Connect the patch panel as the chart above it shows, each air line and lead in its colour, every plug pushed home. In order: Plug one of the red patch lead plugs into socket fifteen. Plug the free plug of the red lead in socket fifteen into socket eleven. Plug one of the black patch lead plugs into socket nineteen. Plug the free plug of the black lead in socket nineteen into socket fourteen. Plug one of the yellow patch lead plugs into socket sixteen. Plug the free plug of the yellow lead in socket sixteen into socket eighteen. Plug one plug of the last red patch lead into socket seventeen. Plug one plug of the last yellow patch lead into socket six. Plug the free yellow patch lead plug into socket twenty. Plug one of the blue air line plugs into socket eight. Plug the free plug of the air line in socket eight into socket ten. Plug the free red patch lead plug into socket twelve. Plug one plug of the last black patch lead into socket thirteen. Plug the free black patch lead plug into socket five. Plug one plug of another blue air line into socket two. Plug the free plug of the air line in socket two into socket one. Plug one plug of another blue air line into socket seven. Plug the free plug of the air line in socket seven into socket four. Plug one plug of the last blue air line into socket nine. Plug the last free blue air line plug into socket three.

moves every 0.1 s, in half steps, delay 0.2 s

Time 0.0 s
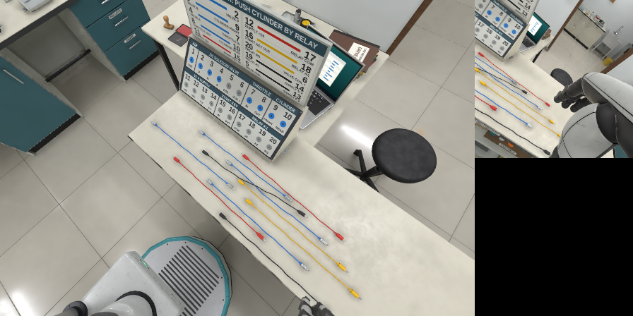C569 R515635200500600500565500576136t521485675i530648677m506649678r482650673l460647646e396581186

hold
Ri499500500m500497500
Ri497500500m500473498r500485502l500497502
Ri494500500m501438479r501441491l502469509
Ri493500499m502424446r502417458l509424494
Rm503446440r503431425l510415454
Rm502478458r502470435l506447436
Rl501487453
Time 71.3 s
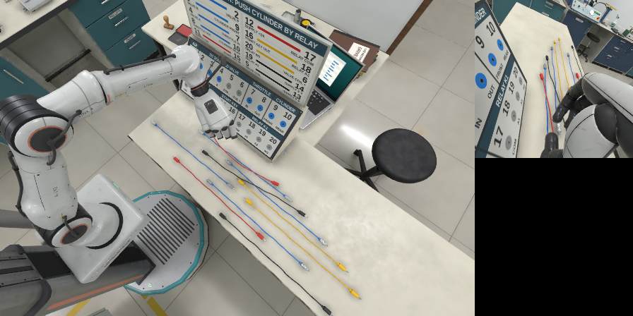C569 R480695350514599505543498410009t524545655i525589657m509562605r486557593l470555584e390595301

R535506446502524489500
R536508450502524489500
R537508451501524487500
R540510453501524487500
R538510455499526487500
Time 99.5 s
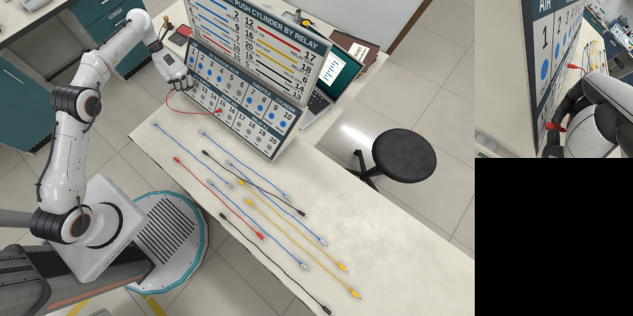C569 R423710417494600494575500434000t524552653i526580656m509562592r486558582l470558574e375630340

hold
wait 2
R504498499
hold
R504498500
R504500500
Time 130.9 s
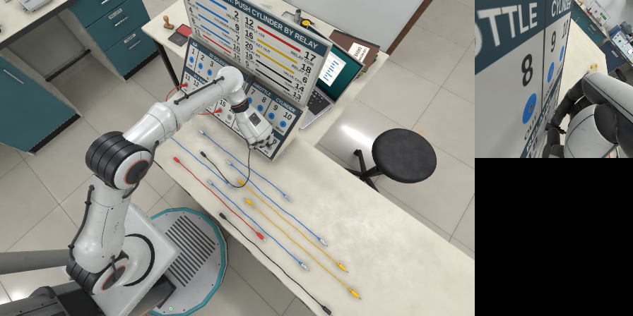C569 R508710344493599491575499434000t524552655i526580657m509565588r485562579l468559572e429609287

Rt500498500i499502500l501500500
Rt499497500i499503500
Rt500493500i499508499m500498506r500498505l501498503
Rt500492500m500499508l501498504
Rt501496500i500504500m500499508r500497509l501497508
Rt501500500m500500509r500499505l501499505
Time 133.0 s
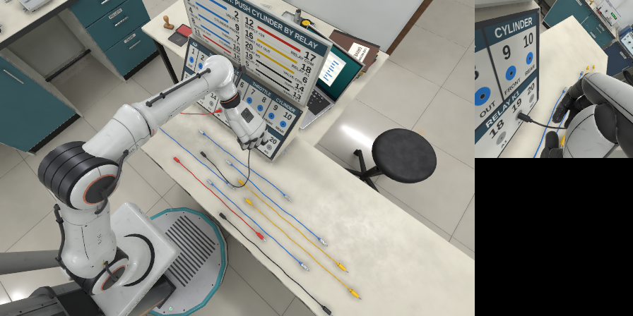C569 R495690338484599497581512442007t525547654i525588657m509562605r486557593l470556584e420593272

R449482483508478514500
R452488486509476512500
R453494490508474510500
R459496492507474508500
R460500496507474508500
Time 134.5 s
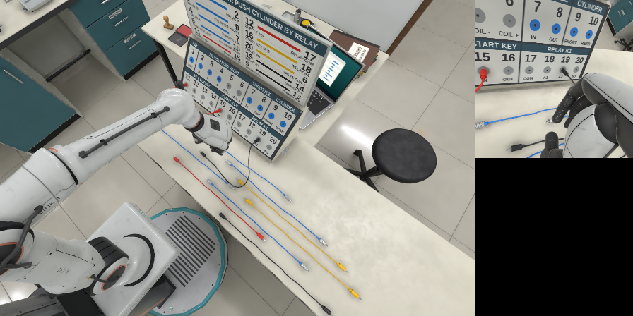C569 R462691335469595497594532514008t525546654i525588657m509562605r486557593l470556584e401580246

R474522499517478500500
R476524499519478499500
R478526498522480500500
R481528496522484500500
R486526497522488500500
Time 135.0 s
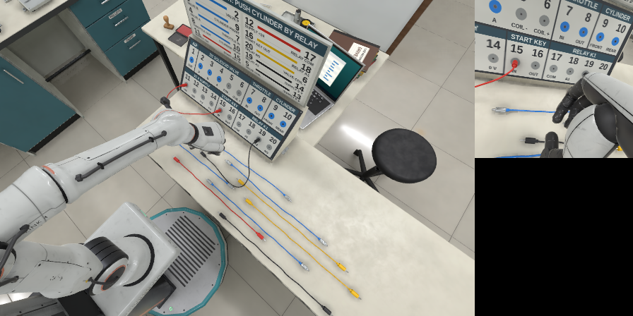C569 R454698336469595505587527542008t525546654i525588657m509562605r486557593l470556584e397579239

R490522497520492501500
R493520498516494502500
R497516497513496501500
R499516496511496500500
R497512497511498500500
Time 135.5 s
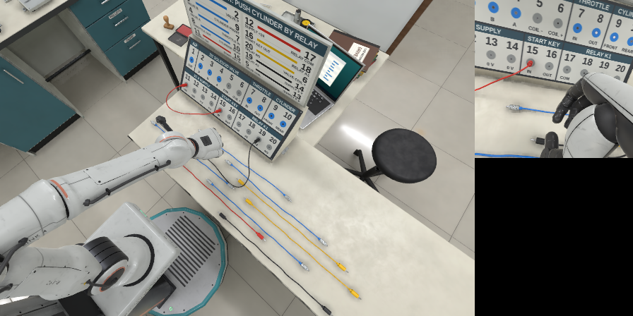C569 R451704337468593516582519553008t525546654i525588657m509562605r486557593l470556584e397579238

R497512497509498501500
R497510497507498502500
R497510497506498500500
R497508499506498500500
R497506499506498500500
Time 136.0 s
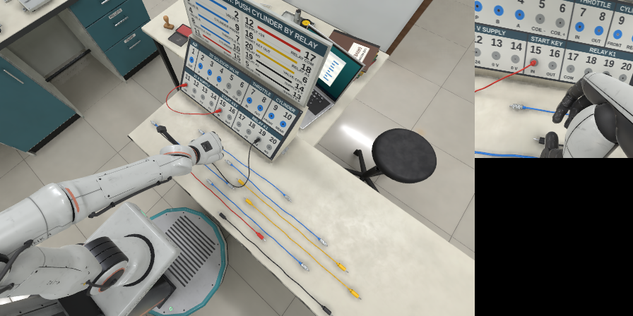C569 R450707337467592522581516557008t525546654i525588657m509562605r486557593l470556584e397579238

R499508498506498500500
R499508496506498500500
R497508499504498500500
R497508499504498500500
R497510499506498500500
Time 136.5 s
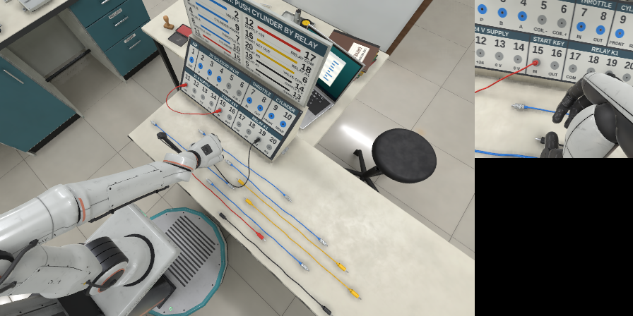C569 R450710337467591526580512559008t525546654i525588657m509562605r486557593l470556584e399579239

R497510497507498502500
R497512497507496502500
R497512499506496500500
R497516499506498500500
R497520497506498500500
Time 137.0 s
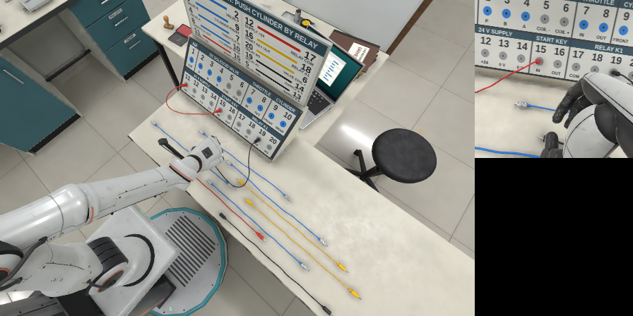C569 R449714337466589530578509563008t525546654i525588657m509562605r486557593l470556584e401579242

R499528498506498500500
R500536500504498500500
R499536498
R501528497502500499500
R501518497
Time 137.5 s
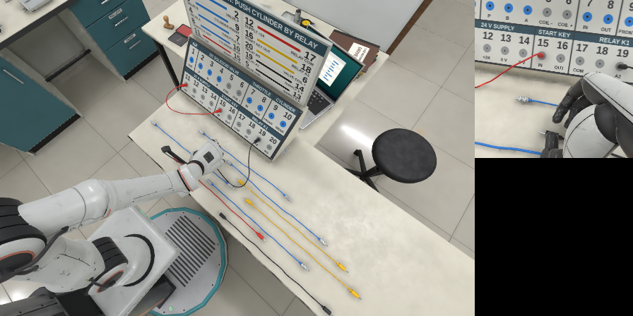C569 R448722337465587533576507564008t525546654i525588657m509562605r486557593l470556584e408581248

hold
hold
hold
hold
hold
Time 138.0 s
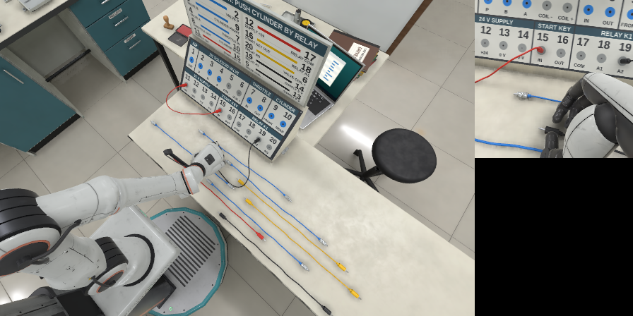C569 R448724337465587534576506564008t525546654i525588657m509562605r486557593l470556584e410582250

hold
R498500501
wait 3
R501498497500498500500t500501501
R501500497502496499500
R499502498502494499500t500501500
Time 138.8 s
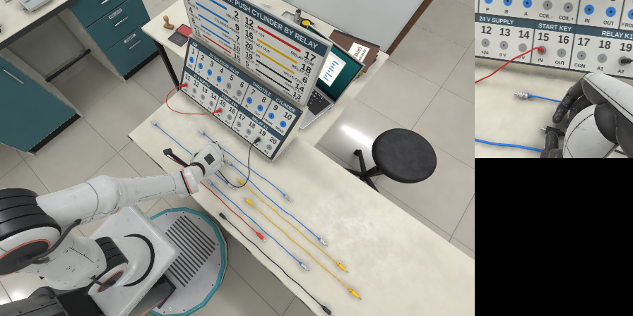C569 R448725337465587534576506564008t525546654i525588657m509562605r486557593l470556584e410582250

R499504498502492499500
R499506498
R499508498
R499506498
hold
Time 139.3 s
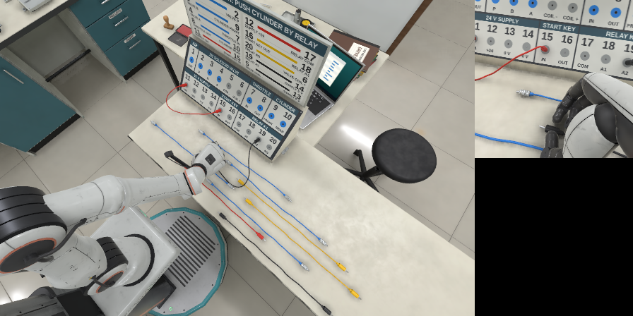C569 R448726337464587533573505568007t525547655i525588657m509562605r486557593l470556584e412583252

R500500500500500500500
hold
R499500498
hold
hold
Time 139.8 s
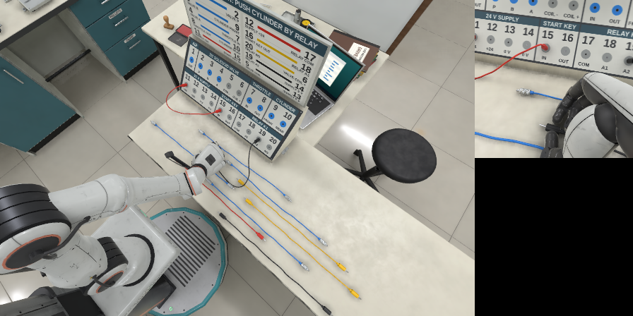C569 R448727337464587533573505568007t525547655i525588657m509562605r486557593l470556584e413583252

hold
R500500500
R500502500
hold
R499502498
Ri500499500
hold
Ri500499500
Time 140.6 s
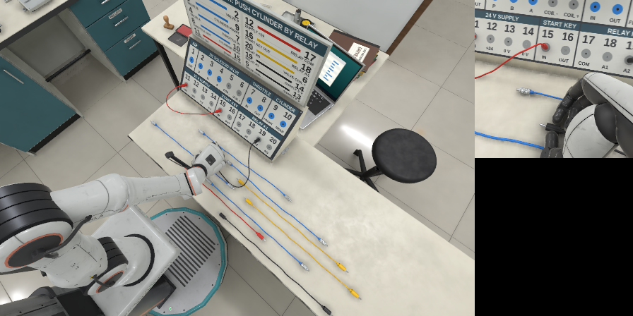C569 R448727337464587533573504568007t525547655i525587657m509562605r486557593l470556584e413584253

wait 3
R499500498502500499500
R499502498503500497500
R499500498503500497500
R499500498
hold
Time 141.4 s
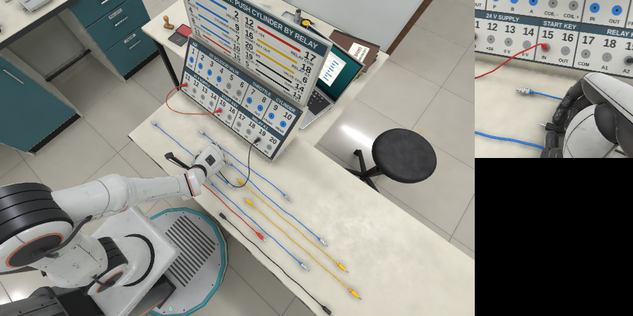C569 R448728337466588534573502568006t525547655i525586656m509562605r486557593l470556584e413584253

hold
Rt500504500i501495500
hold
Rt499504500i500495500
Rt499503500i500495500
Rt500500499i500499499
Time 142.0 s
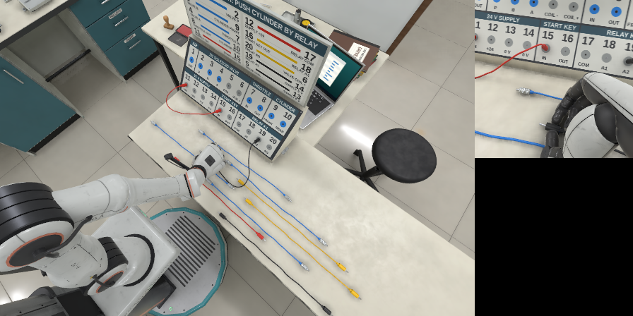C569 R448728337466587534573502568001t525550655i526582657m509562605r486557593l470556584e413584253

Rt500503498i501496498m500500498r500500498l500500498
Rt500506497i501494497m500499495r500500496l501500496
R499500498t500504499i500495499r500500496
Rt500502499i500498499m500500495r500500496l501501496
R499502498m500500495r500500496l500501497
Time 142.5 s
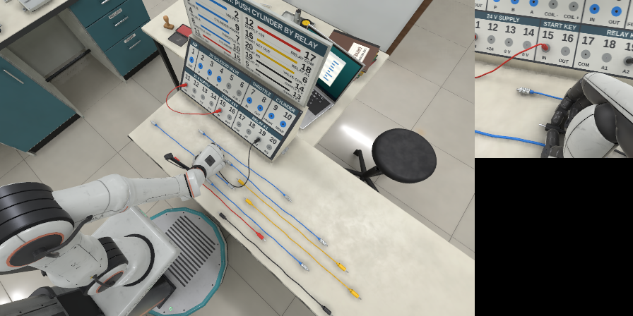C569 R448728337466587534573502568000t525551654i526580656m509562603r486557591l470556582e413584253

Rt500503499i500497499r500501496l500501497
Rt500504499m500500496r500501496l500501497
R499500498i501496499m500500496r500501496l500501497
Rt501505498i501495498m500500496r500501496l500501497
Rt501506498m500501497l500501497
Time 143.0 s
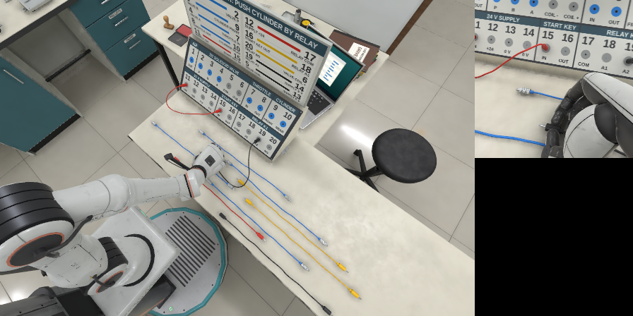C569 R448728337466587534573502568000t525551654i526580656m509562595r486558584l470558576e413584253

Ri501494497m500501497r500502498
Rm500502498r499502498
Rm500501498l500501499
hold
hold
R499494498t501509496i502491496m500500501l501499501
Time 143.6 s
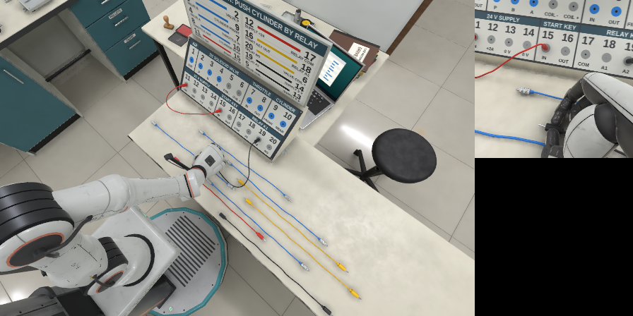C569 R448728337466587534573502568000t525551654i526580656m509564589r485560580l469560572e413584253

R500490500t501514494i502487493
R500486500t501510496i502490495l501500500
R500482500t501506497i501494497m500500499r500501499l500501499
R499480498
R499482498
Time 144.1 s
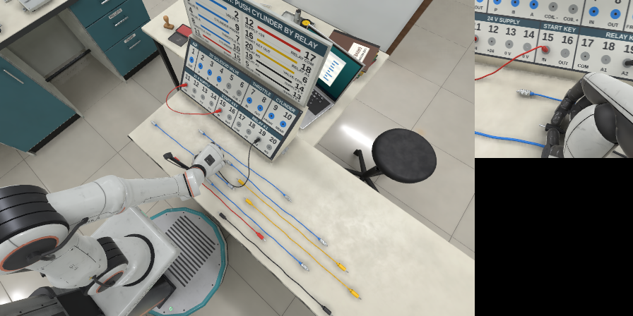C569 R448726337466587534573502568000t524552654i526579656m509564590r485560580l469559573e412583252

R501488497
hold
R500498500
hold
R500498500
R500486500499500498500
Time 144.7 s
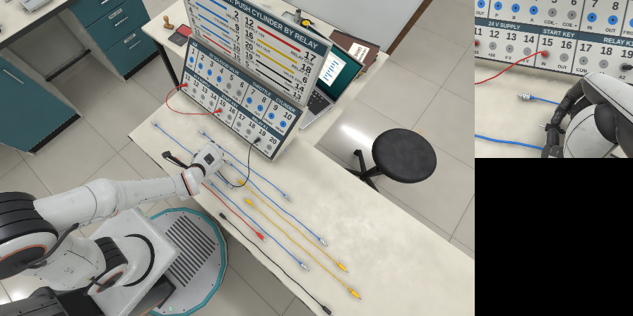C569 R448723337466587534573502568000t525551654i526579656m509564589r486561579l468560572e410582249

R498474501497500499500
R496464501496502500500
R498460505496502500500t500507497
R498464505496502500500t501509497i502492496
R500470504494502500500t501510496i502491495
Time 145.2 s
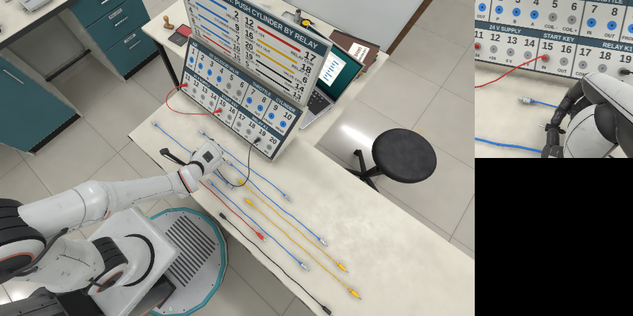C569 R448718337466588533574503568000t525551654i526579656m509564589r486561579l468560572e405580245

R500474504494502500500t502512495i502489494
R500478504496502500500t502513494i502488493
R500482504496502500500t502514493i502486492
R500482504496502500500
R499484503496502500500t502515493
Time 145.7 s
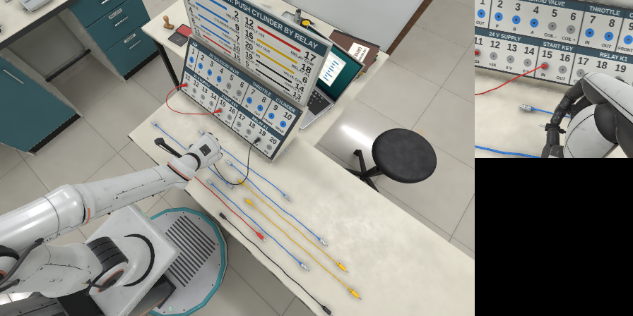C569 R448710339468590529575506565000t525552654i527579656m509564589r486561579l468560572e399579239

R499486503496502500500i503486493
R499488503494502500500
R499488503494502500500
R499486503496504500500t501513494i501487493
R499486503496504500500t502515493i502486492
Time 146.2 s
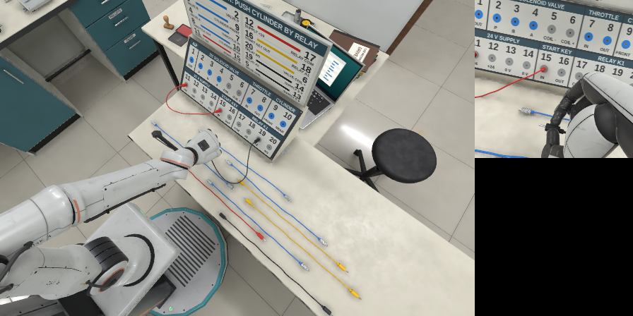C569 R447706340468591526577509564000t525552654i527579656m509564589r486561579l468560572e397579238

R499488503496502500500t501513494i502487493
R499488503496502501500t502515493i503486492
R500486504494504502500t501511495i501490495
R500486504494504500500t502512494i502489494
R497486503493504498500t501510495i501490495
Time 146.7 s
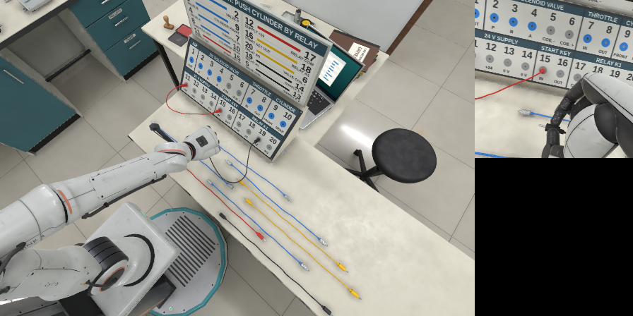C569 R447703341469592523579512560000t524552655i526579656m509564589r486561579l468560572e396578236

R497484503494504500500t502512494i502489494
R497480508492504501500t501510495i502490495
R497480508489506500500t501512494i502489494
R497474510487508499500t501510495i502490495
R498470511483510500500t501512495i502489494
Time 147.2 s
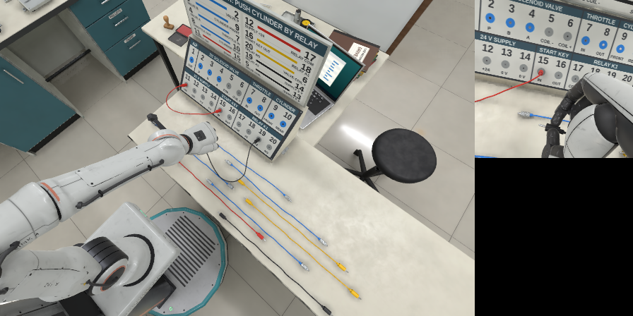C569 R446698342469594517581516556000t524552654i526579656m509564589r486561579l468560572e395578236

R498466516481512501500t502513494i503487493
R496464519479514502500t502515493i503486492
R495464521479518502500
R496466523480520499500
R497470525482522498500t502514493
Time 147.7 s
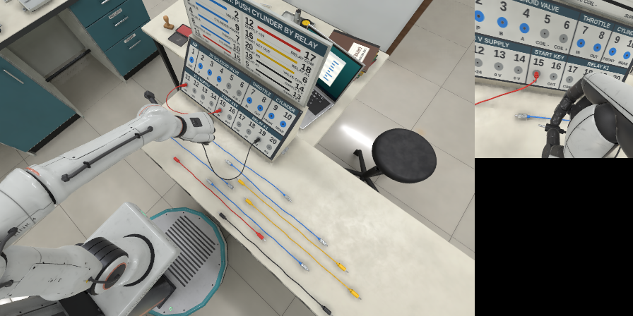C569 R446690346470595506587525542000t524552654i527579657m509564589r486561579l468560572e396579240

R495474526483522500500
R495478526485524501500
R497482525487524501500
R497486527489524498500
R496488527489524498500
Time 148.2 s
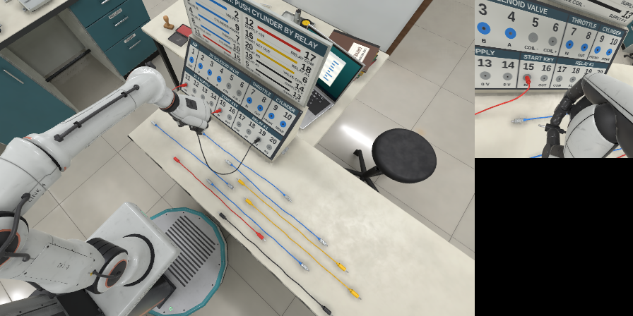C569 R445683353471596498594528517000t524553654i527579657m509564589r486561579l468560572e399581252

R496490527491526499500
R497492527493526498500
R498494529493526498500
R498496529495526498500
R500500528494526496500
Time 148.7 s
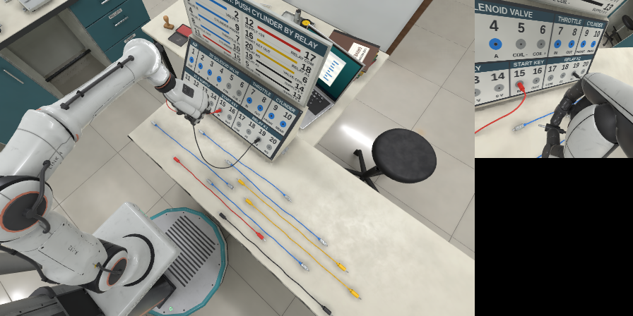C569 R445680361473596497596527490000t524553654i527579657m509564589r486561579l468560572e402586265

R500502528493524494500
R501506532492524495500
R503508531493526494500
R504516533493526492500
R505522535492522490500
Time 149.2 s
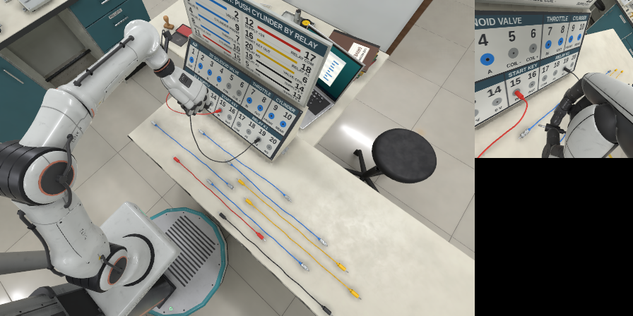C569 R445680369477597497592521467000t524553654i527579657m509564589r486561579l468560572e403592277

R507532536491520488500
R510542537491520487500
R512550538492518484500
R512558536492516484500
R507562525493514488500
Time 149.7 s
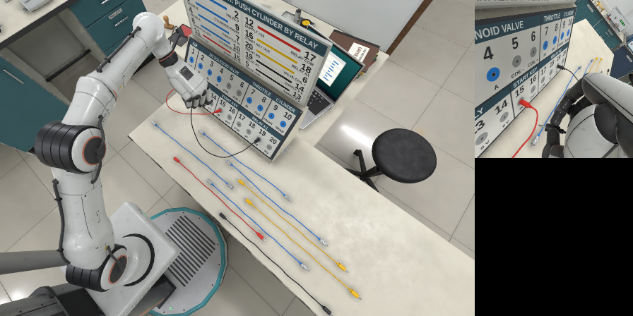C569 R448689380488599493583506444000t524553654i527579657m509564589r486561579l468560572e405612300

R506566515494510490500
R501550504498504494500
R497532497
R499512496
Rt503512494i502488493
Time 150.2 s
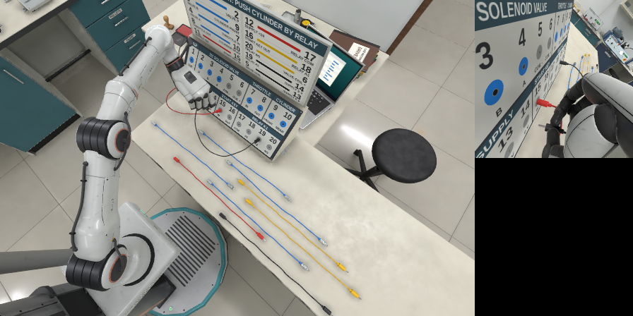C569 R450704385497599488577495436000t524553654i527579657m509564589r486561579l468560572e406626309

Rt502511495i501489494
Rt502506497i501493496m500501499r500501499
Ri501494497
hold
R500498496m500500501
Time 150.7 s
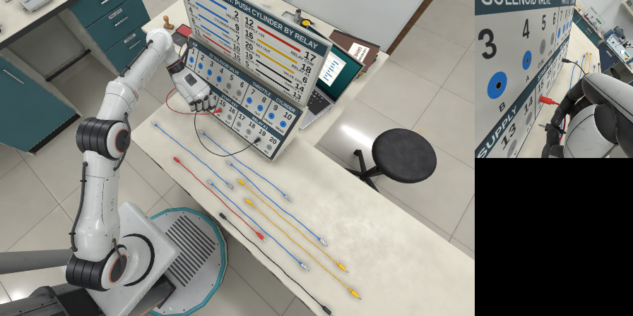C569 R450706385496599489577495436000t525552654i526579656m509564588r486561579l468560572e405626309

R500496496
R500496496
hold
hold
R501498497
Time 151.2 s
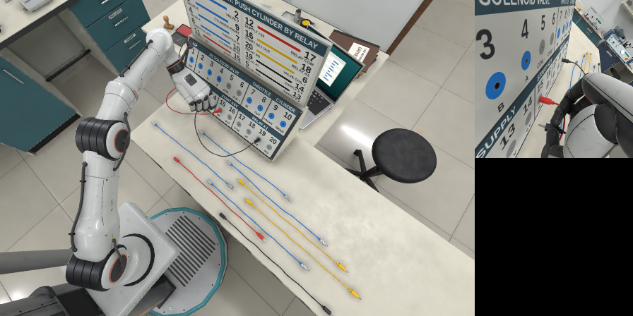C569 R450706385496599489577495436000t525552654i526579657m509565589r486562579l468560572e405625308

hold
R504500499
R507502502502502499500
R510504503
R510504503502500499500
R510504505502500499500
R508502503
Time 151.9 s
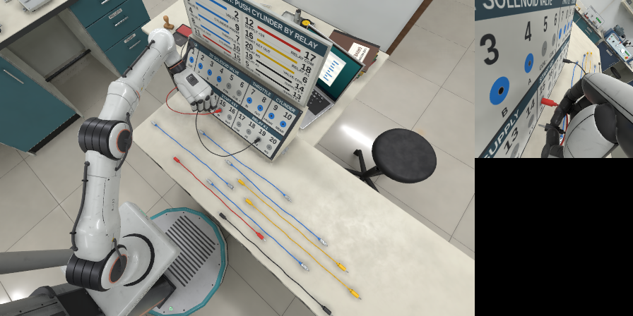C569 R452707386497599489577496436000t525552654i526579657m509565589r486562579l468560572e406627309

R506502500502500499500
R504500499
R501498497502500499500
hold
R501496497
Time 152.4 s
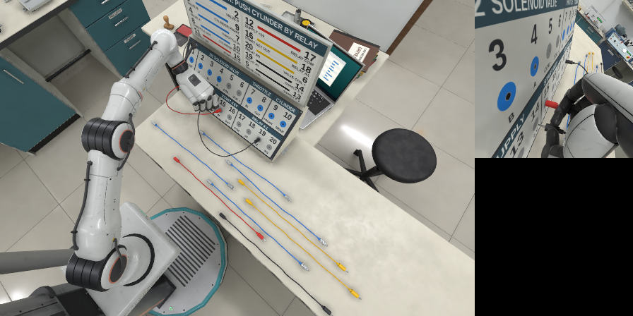C569 R453708387497599490576496436000t525552654i526579657m509565589r486562579l468560572e407628310

hold
R501498497t501509496i502491495r500500501l501499501
R502500499t501510495i502490494
R502500499t501511495i501489494l501500500
R502500499r500500499
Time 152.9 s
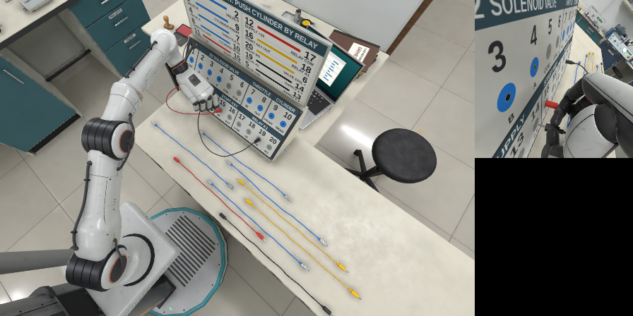C569 R453708387497600491576496436000t525552654i527579656m509565589r486561580l469559573e407628310

R502500499
R502500499
R502500499
R502500499
R502502499
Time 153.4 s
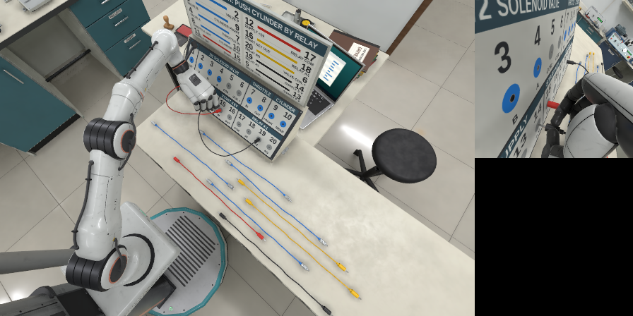C569 R454708388497600491576496436000t525552654i526579656m509565589r486561579l469560572e407629310

R502500499
R502500499
hold
hold
Rt502513494i503487493
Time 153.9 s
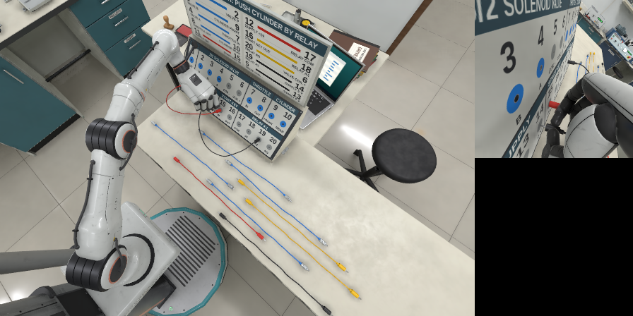C569 R454709388497600491576496436000t524552654i526579656m509565589r486561579l469560572e407631311

Rt502516493i503485491
R502498499t503519491i504481489
Rt503521489i504479487
R503498501t503519491i504481489
Rt503521489i504480487
R501498504t504523487i505478485
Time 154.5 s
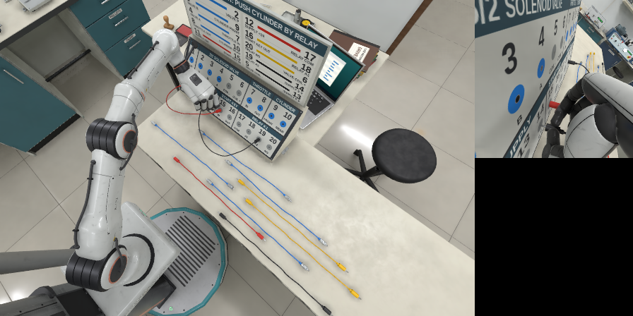C569 R454709388497600491576496436000t524553654i526579657m509565589r486561579l469560572e407631311

R503500503i505477485
R503500503
R503500501
R503502501
R503502503
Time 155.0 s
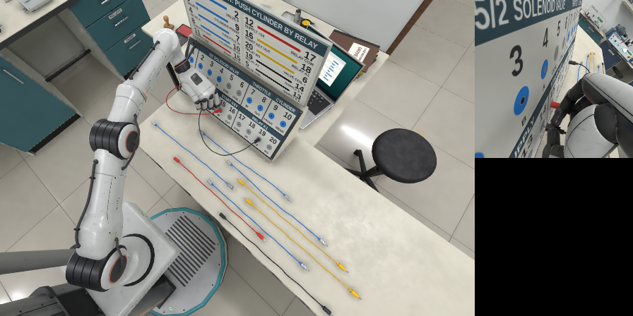C569 R455709389497600490576496436000t524553654i526579657m509565589r486561579l469560572e408633312

R503502503
R503504503
R503504503
R506504504
R506506504
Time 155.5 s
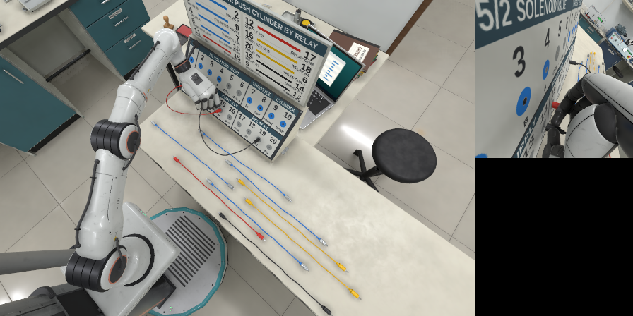C569 R455709390497600491576496435000t523553654i526579657m509565589r486561579l469560572e408635312

R506506504
R503504503
R503506503
R503506503
R504506505
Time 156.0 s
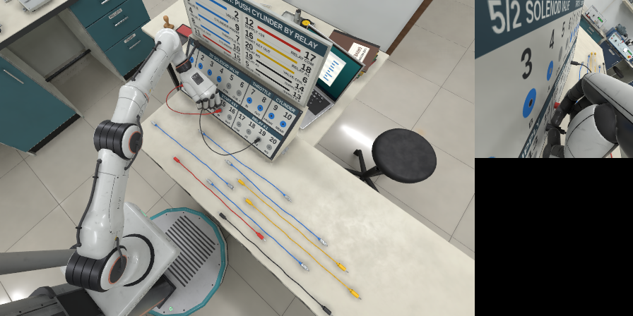C569 R455710391497600491576496435000t523553654i526579657m509565589r486561579l469560572e408637313

hold
R506506504
hold
hold
hold
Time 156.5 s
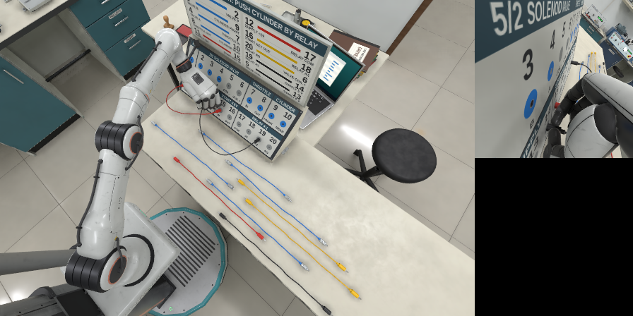C569 R456710391497600491576496435000t522553654i526579657m509565589r486561579l469560572e408638313

hold
R503504501
R502504499
R501502497
R499500496
R498498494
R497498493
Rt504521489i504479487
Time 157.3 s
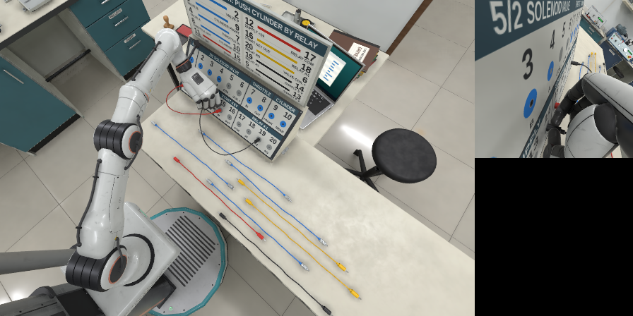C569 R456710391498600491576496435000t523553654i526579657m509565589r486561579l469560572e408636313

Rt504522488
Rt504523487i505478485
hold
hold
hold
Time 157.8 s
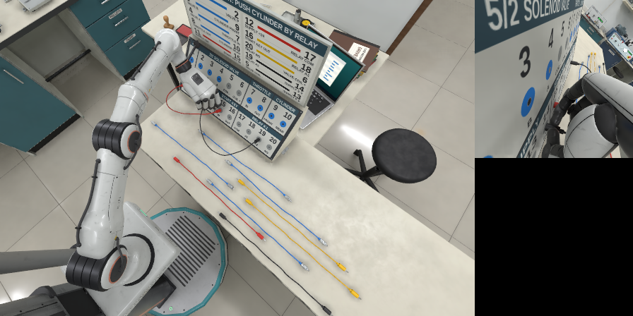C569 R455710390497600491576496436000t524553654i526579657m509565589r486561579l469560572e408635313

R500498496
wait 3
Rt502519490i504482489
Rt501507496i502493496
Rt500499500i500501500
Rt500499500
Rt500498500i499502500
Rt500498500i500502500
Rt500495500i499506500m500499502r500499501l500499501
R499498498t500494500i499507500m500499507r500498506l501498505
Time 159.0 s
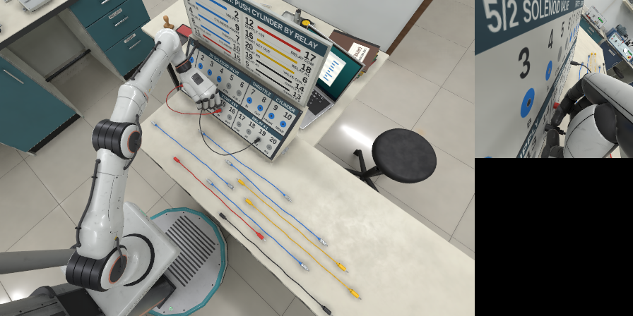C569 R455710390497600491576496436002t524550654i526581657m509565589r486561579l469560572e408635312

Ri499505500m500497511r500498505l500498504
Rt500499500m499498511r500498508l501498508
Rt500501500r500500506l500499505
Rt500502500r499500505l500500504
Rm500501503r500500503l500500502
